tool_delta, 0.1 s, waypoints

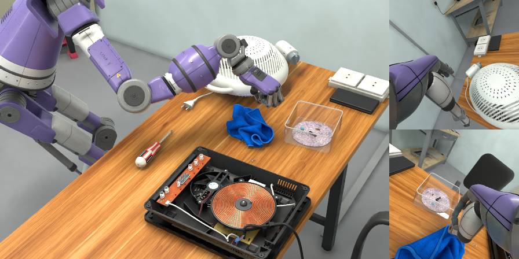R 179 1021 1372, 13 99 -3, 83 -12 -54, 0, tips 18 39 106, 19 52 108, 6 45 64, -11 42 57. L 78 815 1734, 0 100 0, -98 0 -19, 96, tips 15 12 123, 21 -106 124, 4 -106 125, -13 -107 122. Camera 1115, -2 62 78, 100 4 0

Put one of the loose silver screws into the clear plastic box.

R545564512495503492501t500503498i501496498m500500500r500500500 L500500500500500500500
